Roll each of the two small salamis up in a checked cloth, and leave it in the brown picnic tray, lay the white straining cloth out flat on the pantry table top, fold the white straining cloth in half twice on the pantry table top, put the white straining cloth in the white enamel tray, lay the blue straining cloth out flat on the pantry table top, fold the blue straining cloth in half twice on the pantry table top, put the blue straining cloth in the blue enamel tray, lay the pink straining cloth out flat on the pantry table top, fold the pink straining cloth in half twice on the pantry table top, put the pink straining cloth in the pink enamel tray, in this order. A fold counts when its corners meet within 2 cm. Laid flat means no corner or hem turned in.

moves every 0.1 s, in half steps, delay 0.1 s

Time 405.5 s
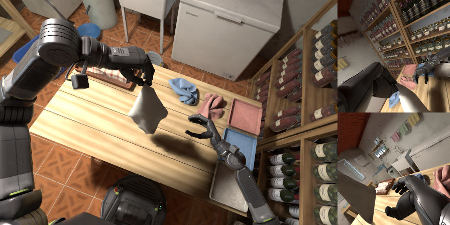C567 R538662305405521523523496597048t515515624i521579625m504578625r487579622l473580609e599650194 L494603317538592492411533468000t514460625i517448626m504452626r487453622l473451609e396617298

R491502519502498515500 L496494496500522500500
R491504519502498515500 L497496494499522501500
R492504517502498515500e480542519 L498496496499524501500
R491504519499498516500e480542519 L498496496500524500500
R492504517499498516500e478540518 L497496497500522500500e517498502
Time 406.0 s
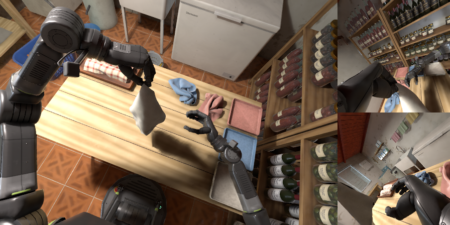C567 R537663310403508521521499598048t515515624i521579625m504578625r487579622l473580609e595660199 L494603316535592483406533487000t514460625i517448626m504452626r487453622l473451609e401618299

R495502514500500511500e482532516 L497496497500516500500
R496500510502500507500 L497494497500512500500
R494500503502500504500
R497498500
hold
